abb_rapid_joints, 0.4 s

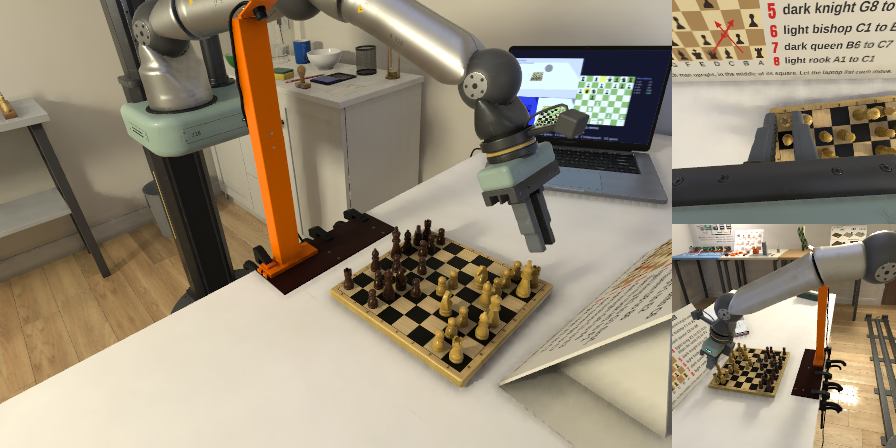R joints -20 75 -22 42 21 38 5, 845 150 834, 47 0 -88, 0 -100 0, 15. Torso joints 530. Camera 1032 -346 1169, -67 52 -53, 65 76 -7
MoveAbsJ [-19.6,74.9,-22.2,42.0,21.1,38.2,5.3], vmax, fine, tool0;
g_MoveTo 14.9;
Set_torso [530.1];

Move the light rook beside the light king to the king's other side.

MoveAbsJ [-19.4,76.9,-22.0,41.2,21.1,36.9,5.5], vmax, fine, tool0;
